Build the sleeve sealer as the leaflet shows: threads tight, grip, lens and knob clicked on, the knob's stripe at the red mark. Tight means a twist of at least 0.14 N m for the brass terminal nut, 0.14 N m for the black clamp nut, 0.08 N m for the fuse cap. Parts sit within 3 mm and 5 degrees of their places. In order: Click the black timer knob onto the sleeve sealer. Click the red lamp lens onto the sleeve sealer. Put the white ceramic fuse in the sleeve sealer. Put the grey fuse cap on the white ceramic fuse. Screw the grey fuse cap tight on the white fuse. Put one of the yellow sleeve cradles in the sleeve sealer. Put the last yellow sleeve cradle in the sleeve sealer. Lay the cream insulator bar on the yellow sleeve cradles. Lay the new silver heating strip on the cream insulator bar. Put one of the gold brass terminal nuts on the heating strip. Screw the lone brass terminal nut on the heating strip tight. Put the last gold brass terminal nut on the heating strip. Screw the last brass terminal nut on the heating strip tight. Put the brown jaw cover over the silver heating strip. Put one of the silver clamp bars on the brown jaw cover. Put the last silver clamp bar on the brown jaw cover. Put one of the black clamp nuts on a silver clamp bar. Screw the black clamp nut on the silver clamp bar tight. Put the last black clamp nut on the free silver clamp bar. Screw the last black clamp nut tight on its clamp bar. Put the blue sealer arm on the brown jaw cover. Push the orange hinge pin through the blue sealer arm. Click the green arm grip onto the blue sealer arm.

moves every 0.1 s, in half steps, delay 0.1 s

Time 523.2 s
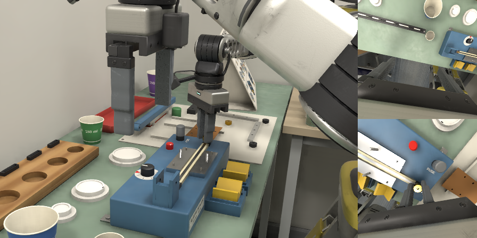C519 R520593484500600499455500589021e551543549 L493541369500600500531500595110e537518322

hold
hold
hold
R500496500
hold
hold
R500496500500500500508
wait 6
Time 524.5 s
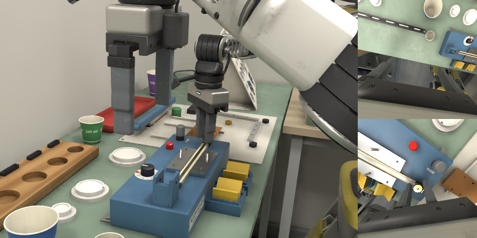C519 R520592484500600499455500589029e551543549 L493541369500600500531500595110e537518322

hold
R502502499499484498500
R503502496500444500500
R503500496500410500500
